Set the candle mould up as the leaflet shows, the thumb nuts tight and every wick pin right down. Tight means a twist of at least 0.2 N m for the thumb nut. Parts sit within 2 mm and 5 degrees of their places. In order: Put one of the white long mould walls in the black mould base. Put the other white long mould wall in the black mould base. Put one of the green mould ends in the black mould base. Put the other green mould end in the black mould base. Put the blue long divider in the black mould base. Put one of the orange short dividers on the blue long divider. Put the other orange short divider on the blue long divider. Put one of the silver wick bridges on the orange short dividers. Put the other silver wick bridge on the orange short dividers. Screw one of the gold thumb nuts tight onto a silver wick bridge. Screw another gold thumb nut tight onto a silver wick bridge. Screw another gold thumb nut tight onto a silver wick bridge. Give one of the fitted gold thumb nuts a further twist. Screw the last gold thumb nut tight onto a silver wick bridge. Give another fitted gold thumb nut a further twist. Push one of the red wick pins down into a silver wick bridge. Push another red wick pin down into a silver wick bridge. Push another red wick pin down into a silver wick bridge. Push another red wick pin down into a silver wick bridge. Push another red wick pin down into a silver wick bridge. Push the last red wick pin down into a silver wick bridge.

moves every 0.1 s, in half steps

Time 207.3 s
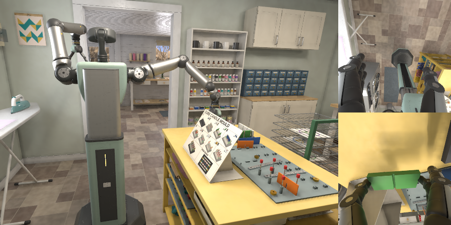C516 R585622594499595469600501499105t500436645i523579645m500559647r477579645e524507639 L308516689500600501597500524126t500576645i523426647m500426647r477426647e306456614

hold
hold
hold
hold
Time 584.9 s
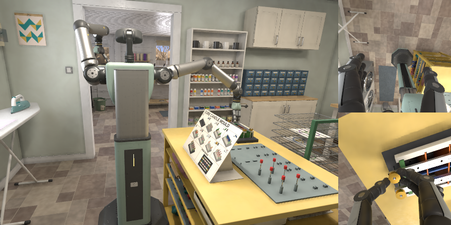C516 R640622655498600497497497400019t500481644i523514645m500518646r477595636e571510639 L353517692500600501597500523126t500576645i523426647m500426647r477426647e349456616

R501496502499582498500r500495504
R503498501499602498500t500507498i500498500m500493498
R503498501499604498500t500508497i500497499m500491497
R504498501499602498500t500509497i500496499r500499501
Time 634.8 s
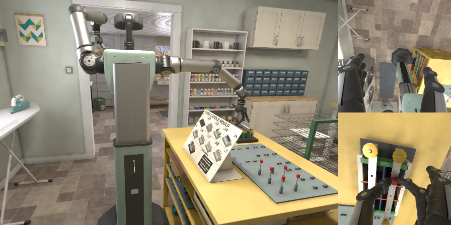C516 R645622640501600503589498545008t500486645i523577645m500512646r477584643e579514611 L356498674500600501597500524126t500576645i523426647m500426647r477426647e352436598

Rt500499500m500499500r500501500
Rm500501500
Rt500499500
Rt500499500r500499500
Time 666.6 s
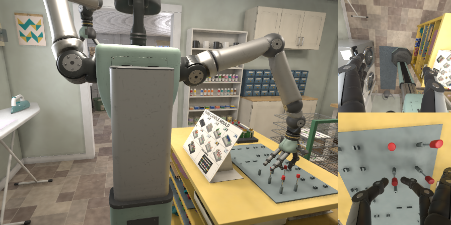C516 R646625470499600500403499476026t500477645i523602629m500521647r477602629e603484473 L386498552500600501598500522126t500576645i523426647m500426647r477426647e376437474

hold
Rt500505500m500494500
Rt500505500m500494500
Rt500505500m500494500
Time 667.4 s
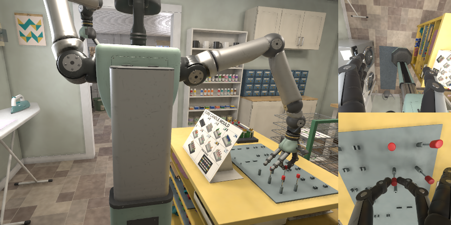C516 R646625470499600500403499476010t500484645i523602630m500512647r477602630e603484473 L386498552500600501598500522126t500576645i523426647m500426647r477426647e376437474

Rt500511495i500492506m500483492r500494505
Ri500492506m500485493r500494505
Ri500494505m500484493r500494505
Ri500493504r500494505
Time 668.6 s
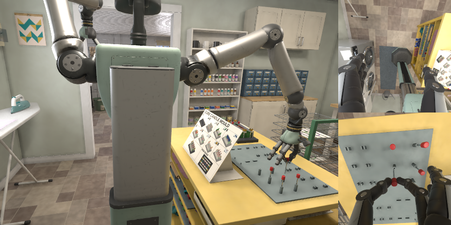C516 R646613470499600500403499476008t500485644i523579645m500511646r477583643e599475472 L386498552500600501598500522126t500576645i523426647m500426647r477426647e376437474

R497458497
R499478498
hold
hold
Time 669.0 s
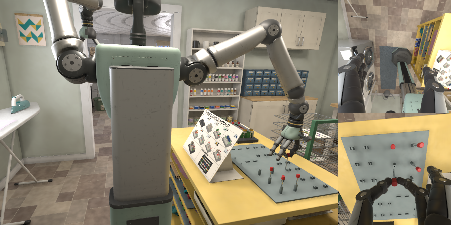C516 R646609470499600500403499476008t500485644i523578645m500511646r477582644e597471472 L386498552500600501598500522126t500576645i523426647m500426647r477426647e376437474

R497500497
hold
hold
hold
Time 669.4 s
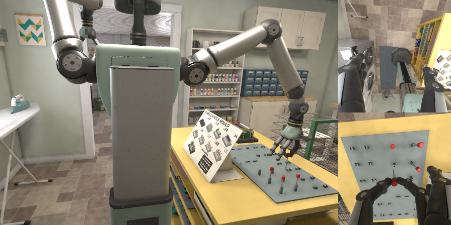C516 R646608470499600500403499476008t500485644i523578645m500511646r477582644e597470472 L386498552500600501598500522126t500576645i523426647m500426647r477426647e376437474

R496500495
hold
R497500497
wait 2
B502500500
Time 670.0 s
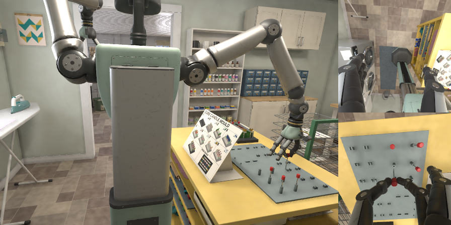C516 R646608470499600500403499476008t500485644i523578645m500511646r477582644e597470472 L386498552500600501598500522126t500576645i523426647m500426647r477426647e376437474

B507500500
B514500500
B522499500
B530499501
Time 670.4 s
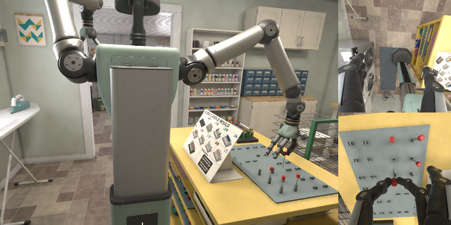C516 R644608476499600501403499476008t500485644i523578645m500511646r477582644e596470477 L385498557500600501598500522126t500576645i523426647m500426647r477426647e375437480

B537499501
B542499501
R496498501499502498500 B548499500
B553499501
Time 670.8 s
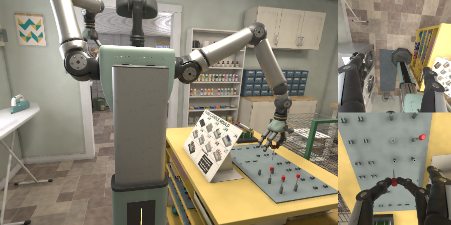C516 R640608496499600500403499476008t500485644i523578645m500511646r477582644e592470495 L381498577500600501598500522126t500576645i523426647m500426647r477426647e371437497

B557499501
B559499501
B563499501
B562499501
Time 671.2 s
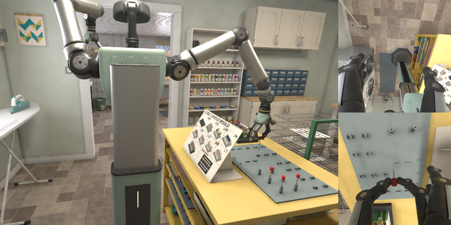C516 R634607523500600500403500476008t500485644i523578645m500511646r477582644e587471520 L373499604501600500597499522126t500576645i523426647m500426647r477426647e367436521

B563499501
B563499501
B562498501
R492496501 B560499501
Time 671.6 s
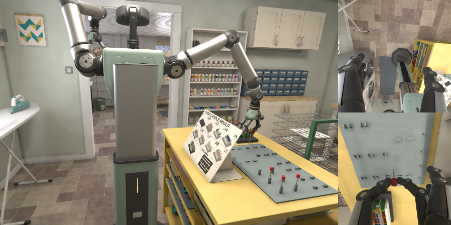C516 R629608548499600500403499476008t500485644i523578645m500511646r477582644e582472546 L369498628500600501597500523126t500576645i523426647m500426647r477426647e361436546

B557499501
B553499501
B546499501
B541499500
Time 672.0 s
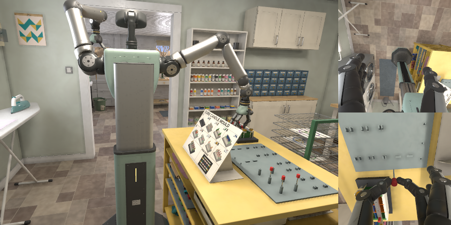C516 R624608571499600500403499476008t500485644i523578645m500511646r477582644e577472569 L364498650500600500597500523126t500576645i523426647m500426647r477426647e356436568

B534499500
B527499501
B520500501
B513500500
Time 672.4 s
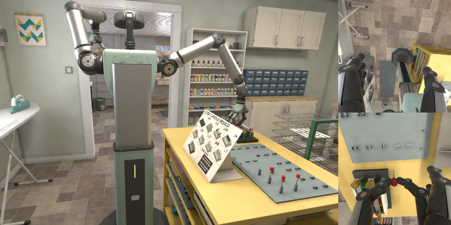C516 R621608580500600501403500476008t500485644i523578645m500511646r477582644e575473582 L360498658501600501597499523126t500576645i523426647m500426647r477426647e354436581

hold
hold
hold
hold
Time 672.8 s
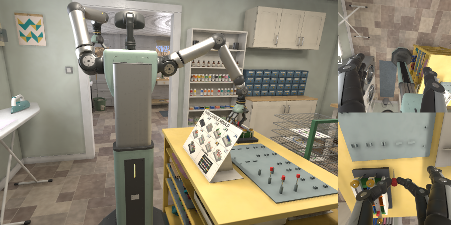C516 R623609582499600500403499476008t500485644i523578645m500511646r477582644e575474584 L362498661500600501597500523126t500576645i523426647m500426647r477426647e356436585

hold
hold
hold
hold
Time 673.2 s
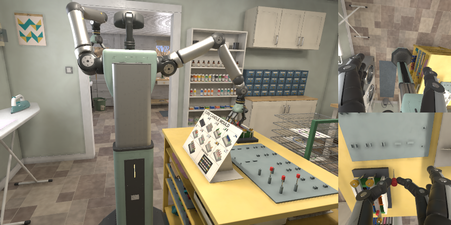C516 R621608582499600500403499476008t500485644i523578645m500511646r477582644e575473584 L361499661500600501597499523126t500576645i523426647m500426647r477426647e356436585

hold
hold
R505480507
R509464520
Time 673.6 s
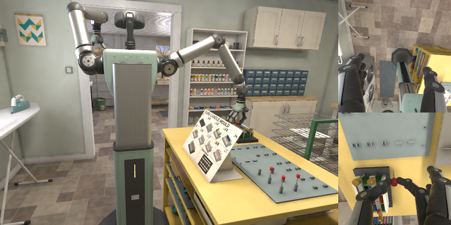C516 R623606584499600500403499476008t500485644i523578645m500511646r477582644e574473584 L362498661500600501597500523126t500576645i523426647m500426647r477426647e356436585

R521464539
R531474557
R543480572500502500500
R549484582
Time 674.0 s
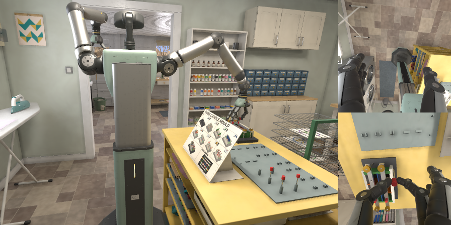C516 R631601597499600500403499477008t500485644i523578645m500511646r477582644e574472588 L361498661500600501597500523126t500576645i523426647m500426647r477426647e356436585

R554482589500502500500
R556482595
R550482586
R542486574502502499500
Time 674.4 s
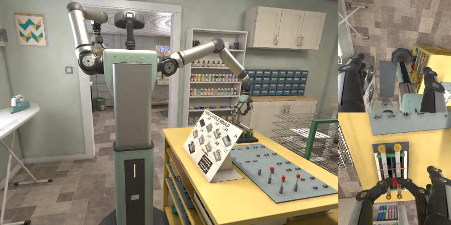C516 R642598616499600500403499478008t500485644i523578645m500511646r477582644e577480596 L361498661500600501597500523126t500576645i523426647m500426647r477426647e356436585

R535496560
R529508549
R518520532
R510524516
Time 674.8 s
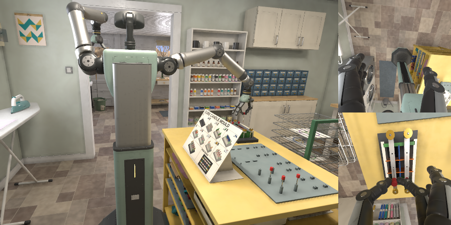C516 R648600626498600500402499478008t500485644i523578645m500511646r477582644e579489601 L361498661500600501597500523126t500576645i523426647m500426647r477426647e355436585

R503516503
hold
hold
hold
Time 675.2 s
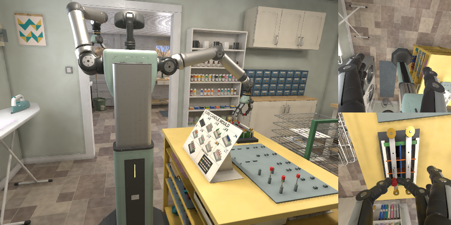C516 R648602626499600501402499478008t500485644i523578645m500511646r477582644e579491602 L361498661500600501597500523126t500576645i523426647m500426647r477426647e355436585

hold
hold
hold
hold
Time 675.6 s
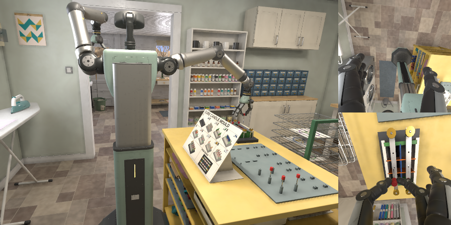C516 R648602627499600501402499478008t500485644i523578645m500511646r477582644e579491602 L361498661500600501597500523126t500576645i523426647m500426647r477426647e356436585

hold
R499496498
hold
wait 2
R497504497
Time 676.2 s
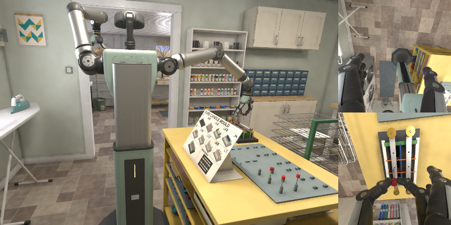C516 R648602627499600501402499478008t500485644i523578645m500511646r477582644e579491602 L361498661500600501597500523126t500576645i523426647m500426647r477426647e355436585

R492510496
hold
R497500497
hold
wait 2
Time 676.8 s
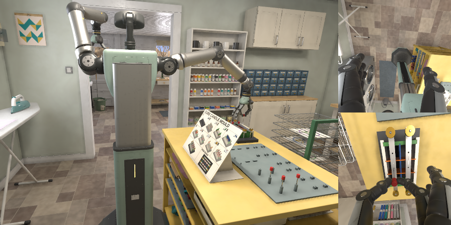C516 R648603627499600501402499478008t500485644i523578645m500511646r477582644e580492602 L361498661500600501597500523126t500576645i523426647m500426647r477426647e356436585

R501500497499500503500
R501502497500500506500
R501506497
R501510497501500502500
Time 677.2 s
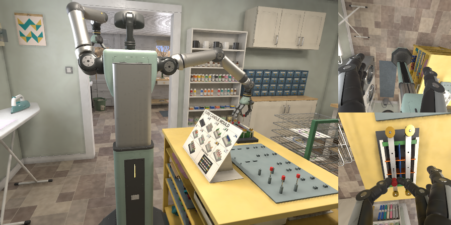C516 R648604627496600501402496478008t500485644i523578645m500511646r477582644e580495602 L361498661500600501597500523126t500576645i523426647m500426647r477426647e356436585

R499512498
R499508498
L497500497
hold
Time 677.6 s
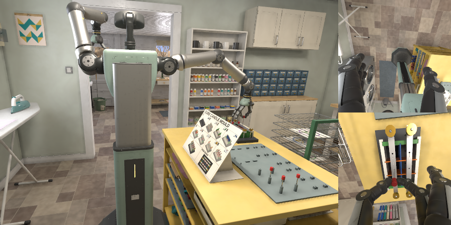C516 R648607627496600501402496478008t500485644i523578645m500511646r477582644e581497603 L361498661500600501597500523126t500576645i523426647m500426647r477426647e355436585

R497498497
hold
R499500496
R499514496
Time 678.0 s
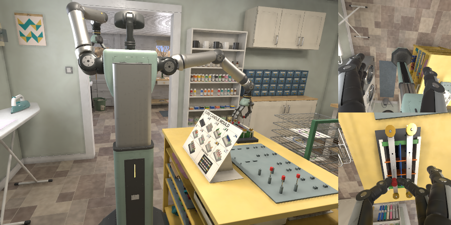C516 R648607627496600501402496478008t500485644i523578645m500511646r477582644e581497603 L361498661500600501597500523126t500576645i523426647m500426647r477426647e355436585

R497532497
R497542499
R497542499
R497540497501500497500
